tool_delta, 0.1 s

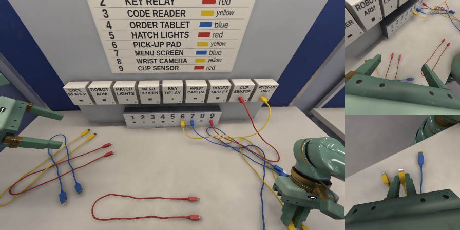R 329 460 52, -9 87 -49, -98 0 19, 16. L -334 287 237, 55 77 32, 50 0 -87, 110. Base. Head -3 44. Camera 502, 0 70 72, 100 0 0

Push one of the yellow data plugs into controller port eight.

R493518482491500516484 L500500500 B500500500
